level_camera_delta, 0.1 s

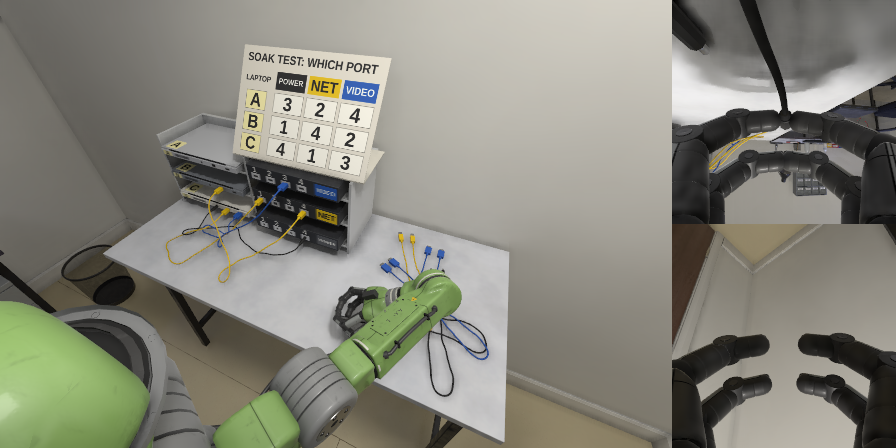R 572 397 176, 53 79 31, -50 0 86, 20, tips 18 -18 131, 18 18 130, -18 18 131, -18 -18 131. L 8 648 394, -76 62 18, -24 0 -97, 5, tips 18 11 130, 18 -10 130, -18 -5 129, -18 6 130. Base. Head 25 41. Camera 1499, 0 66 75, 100 0 0

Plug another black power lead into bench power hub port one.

R499500500500500500501i500500500m500500500r500499500 L458485523500509500495t500495497i500510495m500508495r500491495 B500500500
